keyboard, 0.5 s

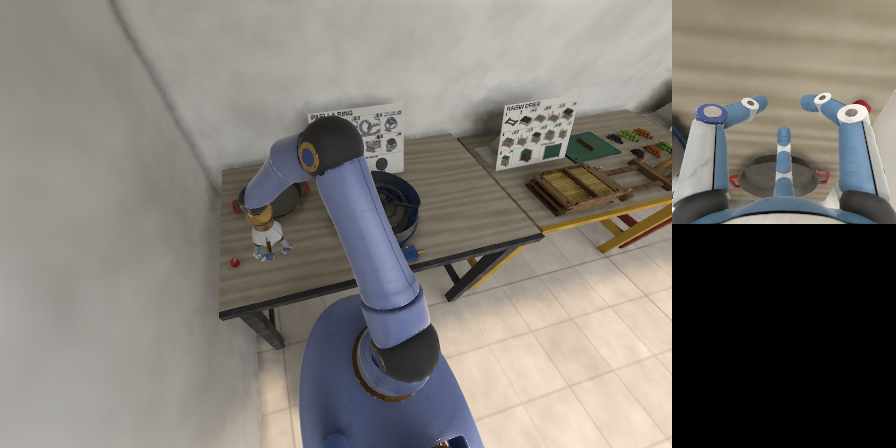R -205 712 411, 0 100 0, -97 0 24, 44, tips 0 -30 146, 26 15 146, -26 15 146. Base. Camera 809, 0 81 59, 100 0 0

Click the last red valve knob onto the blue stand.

> a126 f25 s2 q21
